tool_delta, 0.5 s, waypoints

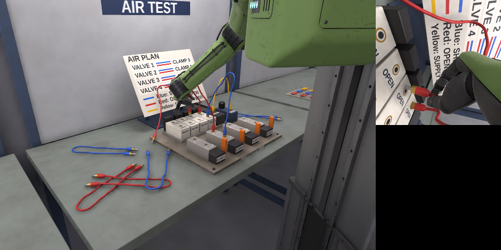R 15 374 1124, 61 57 55, -65 -3 76, 0, tips 21 39 125, 21 54 125, 6 33 91, -11 44 113. Base. Camera 1361, 0 39 92, 100 0 0

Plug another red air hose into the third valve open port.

R501501501500500500500t499505499i500498499m500500500r500499500 B500500500
